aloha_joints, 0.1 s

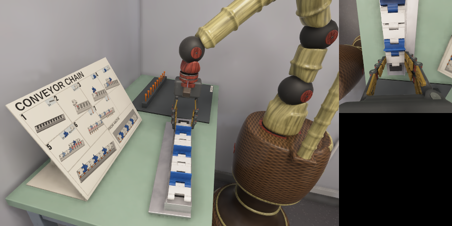R joints -34 0 29 100 0 51 110, 438 278 67, -1 0 -100, 97 23 -1, 57. Torso joints 107. Camera 310 915 485, 24 -83 -51, -95 -32 6
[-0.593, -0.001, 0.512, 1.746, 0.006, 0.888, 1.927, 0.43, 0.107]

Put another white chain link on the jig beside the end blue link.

[-0.592, -0.004, 0.514, 1.750, 0.009, 0.878, 1.923, 0.57, 0.107]
